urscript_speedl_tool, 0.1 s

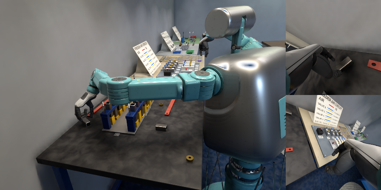R 408 280 1304, 0 100 -1, -25 1 97, 28, tips 15 17 124, 15 76 126, 6 44 74. L -332 451 820, 0 100 0, 78 0 63, 23, tips 16 -20 124, 16 -74 125, 6 -43 74. Base. Camera 502, -3 39 92, 100 8 0

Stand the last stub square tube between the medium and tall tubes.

speedl(in_tool([0.000, 0.000, 0.000, 0.00, 0.00, 0.00]), a=5) # right
rq_move(181) # right
set_thumb([0.000, 0.000, 0.000]) # right
set_index([0.000, 0.000, 0.000]) # right
set_middle([0.000, 0.000, 0.000]) # right
speedl(in_tool([0.010, -0.001, 0.081, 0.00, 0.00, 0.00]), a=5) # left
rq_move(195) # left
set_thumb([0.000, 0.000, 0.000]) # left
set_index([0.000, 0.000, 0.000]) # left
set_middle([0.000, 0.000, 0.000]) # left
set_base([0.000, 0.000, 0.00])
